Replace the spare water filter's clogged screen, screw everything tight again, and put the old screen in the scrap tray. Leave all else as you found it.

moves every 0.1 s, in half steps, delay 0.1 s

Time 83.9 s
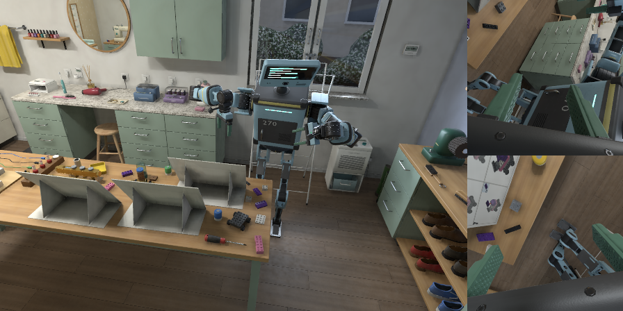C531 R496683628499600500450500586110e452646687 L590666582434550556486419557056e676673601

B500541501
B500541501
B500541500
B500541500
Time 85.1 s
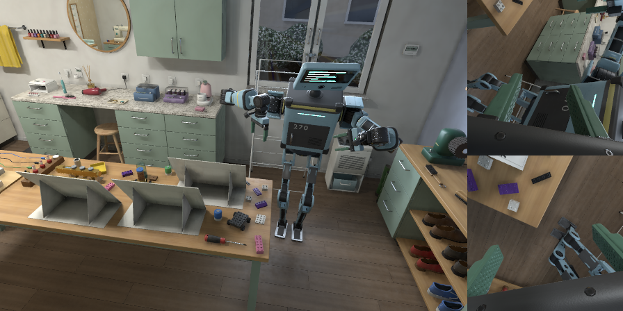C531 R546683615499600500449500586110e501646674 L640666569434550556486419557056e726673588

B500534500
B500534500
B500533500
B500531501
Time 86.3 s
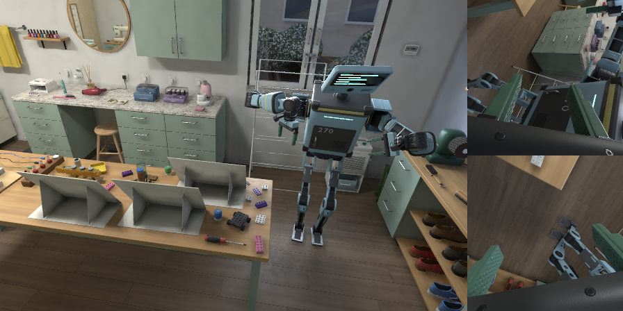C531 R582683606499600500449500586110e536646665 L676666560434550555486419556056e760673580

B500519500
B500518500
B500516500
B500515500
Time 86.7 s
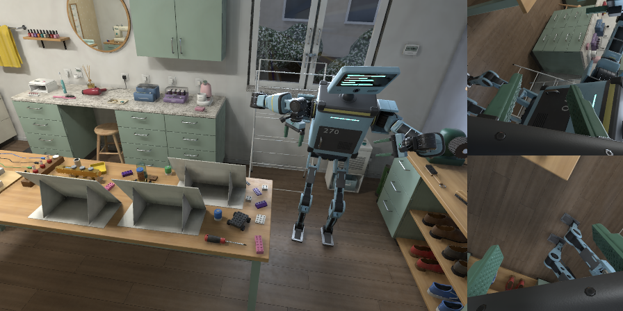C531 R590683604499600500449500586110e544646663 L684666558434550555486419556056e768673578

B500513500
B500511500
B500510501
B500508501
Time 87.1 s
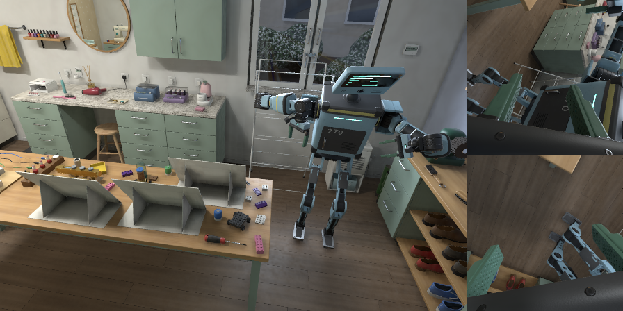C531 R596683603499600500449500586110e549646662 L690666556434550555486419556056e774673576

B500507500
B500505499
hold
hold
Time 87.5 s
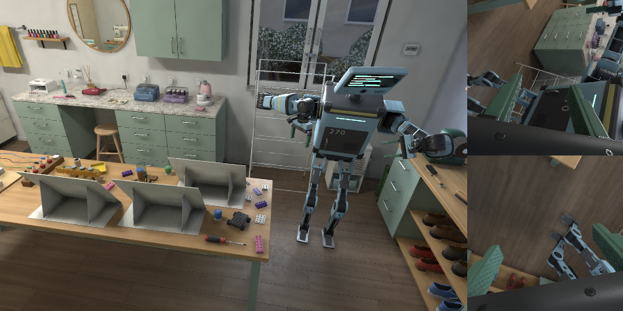C531 R599683602499600500449500586110e552646661 L693666555434550555486419556056e777673576

hold
B502500500
B507501500
B515501500
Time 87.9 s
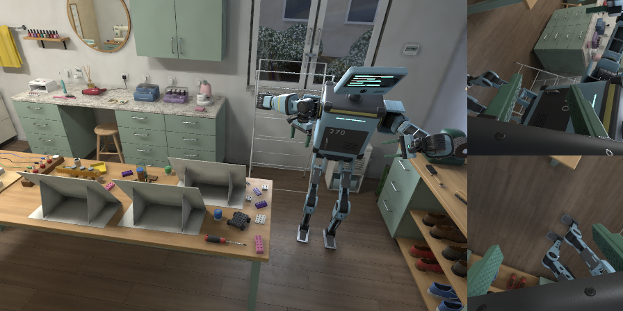C531 R599683602499600500449500586110e552646661 L693666556434550555486419557056e777673575

B524501500
B532501500
B540501500
B547501500
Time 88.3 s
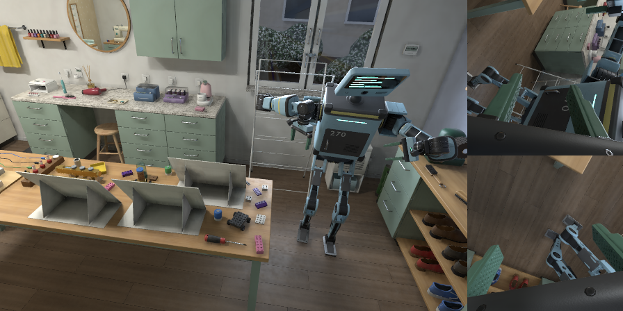C531 R597683593499600500449500586110e550646652 L691666546434550555486419557056e775673566

B553502501
B558502501
B563502500
B567502500
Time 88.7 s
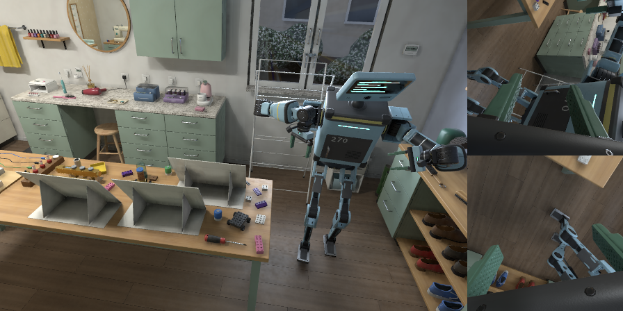C531 R592683571499600500449500586110e546646630 L686666525433550555486419557056e770673545

B569502500
B570502501
B571502501
B571502501
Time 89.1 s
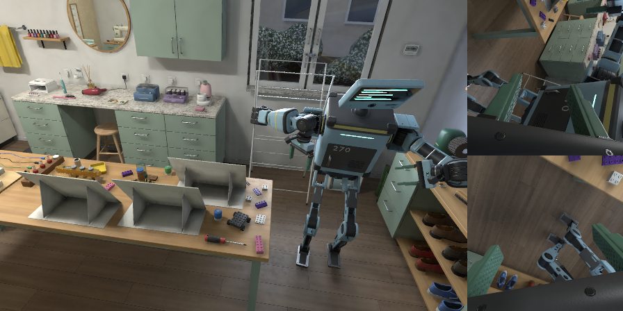C531 R585683538499600500449500586110e538646593 L679666492433550555486419556056e762673509

B570502500
B567502500
B563502500
B558502500
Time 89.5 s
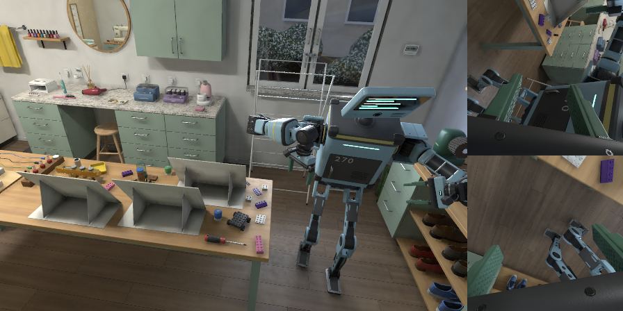C531 R579683512499600500449500586110e533646571 L674666466433550555486419556056e758673487

B552501500
B547501501
B540501501
B533501500
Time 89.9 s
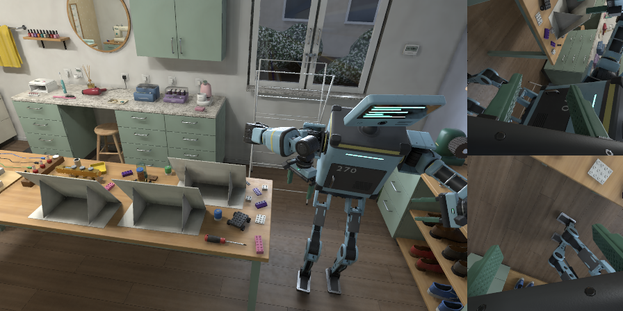C531 R575683489499600500449500586110e528646548 L669666443433550555486419556056e753673464

B524501500
B515501500
B507500500
hold
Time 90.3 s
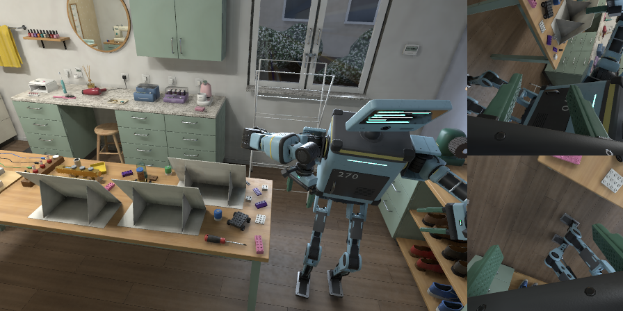C531 R572683478499600500449500586110e526646537 L667666432433550555486419556056e751673453

hold
hold
hold
hold
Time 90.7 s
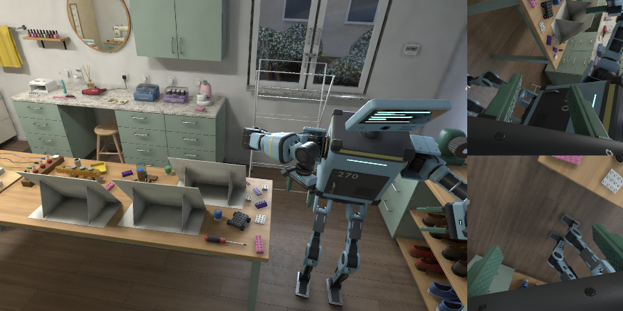C531 R572683479499600500449500586110e525646537 L666666433433550555486419556056e750673453

hold
hold
R482506502500504500500
R462512502500510500495
